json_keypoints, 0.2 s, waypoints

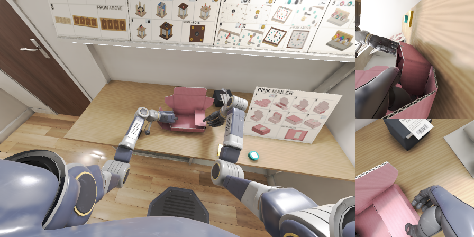R 563 -111 856, -7 74 -67, 45 -58 -68, 41, tips 14 18 125, 21 75 125, 4 75 126, -13 76 122, -27 77 110. L 585 112 804, 65 -18 -74, 15 98 -10, 0, tips 16 -42 122, 27 -55 126, 6 -52 124, -11 -43 56, -22 -42 51. Base. Camera 105 10 1472, 59 8 -81, 14 -99 0
{"right": {"points": [571.6, -199.7, 936.8, 549.2, -93.7, 876.8, 577.1, -129.2, 835.1], "thumb": [14.1, 18.3, 124.6], "index": [21.1, 74.7, 125.4], "middle": [4.0, 74.9, 125.7], "ring": [-12.7, 75.5, 121.8], "little": [-27.0, 76.8, 109.6]}, "left": {"points": [506.4, 132.9, 892.5, 586.2, 121.5, 803.0, 583.2, 101.8, 805.1], "thumb": [15.6, -42.2, 122.5], "index": [26.7, -54.6, 125.9], "middle": [5.6, -52.4, 123.5], "ring": [-10.5, -42.6, 55.8], "little": [-21.9, -42.0, 51.1]}, "base": [0.0, 0.0, 0.000]}

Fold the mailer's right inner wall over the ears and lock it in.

{"right": {"points": [562.1, -195.6, 941.2, 515.7, -102.5, 874.0, 552.1, -132.9, 834.9], "thumb": [14.9, 18.4, 124.1], "middle": [4.0, 75.0, 125.7], "little": [-27.0, 77.0, 109.6]}, "left": {"points": [506.1, 132.0, 884.4, 584.6, 120.7, 793.8, 581.5, 101.1, 795.8], "thumb": [19.1, -76.8, 102.3], "index": [20.6, -40.7, 118.9], "middle": [4.0, -33.6, 111.3], "ring": [-10.7, -42.9, 55.4], "little": [-21.3, -41.3, 51.2]}, "base": [0.1, 0.0, 0.000]}
